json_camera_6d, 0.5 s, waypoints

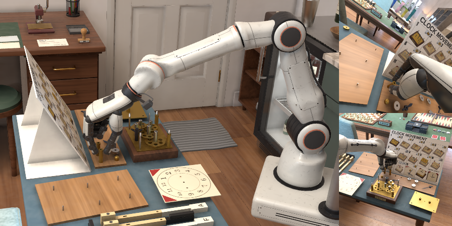R -212 110 1663, -12 89 44, -99 -5 -16, 4, tips 21 48 177, 22 83 179, 9 62 105, -14 57 94, -31 55 85. Base. Camera 913, 7 -89 -45
{"arm": {"position": [-0.212, 0.110, 1.663], "rotation": [0.123, 0.451, -0.884, -0.986, -0.049, -0.162], "gripper": 0.004, "thumb": [0.021, 0.048, 0.177], "index": [0.022, 0.083, 0.179], "middle": [0.009, 0.062, 0.105], "ring": [-0.014, 0.057, 0.094], "little": [-0.031, 0.055, 0.085]}, "base": [0.000, 0.000, 0.000]}

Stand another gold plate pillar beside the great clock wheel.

{"arm": {"position": [-0.212, 0.106, 1.661], "rotation": [0.123, 0.451, -0.884, -0.986, -0.048, -0.162], "gripper": 0.000, "thumb": [0.022, 0.059, 0.174], "index": [0.025, 0.071, 0.175], "middle": [0.009, 0.061, 0.100], "ring": [-0.014, 0.057, 0.090], "little": [-0.030, 0.056, 0.081]}, "base": [0.000, 0.000, 0.000]}
